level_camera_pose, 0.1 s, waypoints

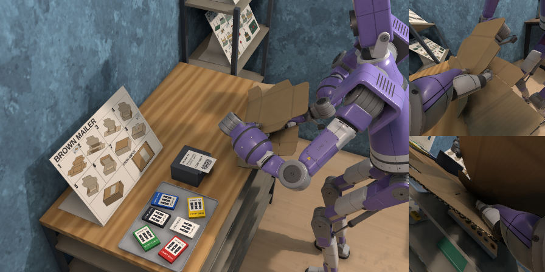R 321 1292 1396, -34 94 3, -93 -34 11, 30, tips 55 104 74, 27 143 97, 4 153 102, -17 145 98. L 187 1210 1243, 24 97 -6, -35 3 -93, 60, tips 73 -74 84, 25 -144 96, 4 -154 102, -18 -145 97. Base. Camera 2067, 0 68 73, 100 0 0
R580823599466594503407466511030t500500500i500500500m500500500r500500500 L547802561524597494465503407060t500500500i500500500m500500500r500500500 B500500500

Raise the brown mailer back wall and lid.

R581826599473596503404472510015i501503495m501482516r501497503 L541798562522597491464500407057t499499500i501502503m501502502 B500501500
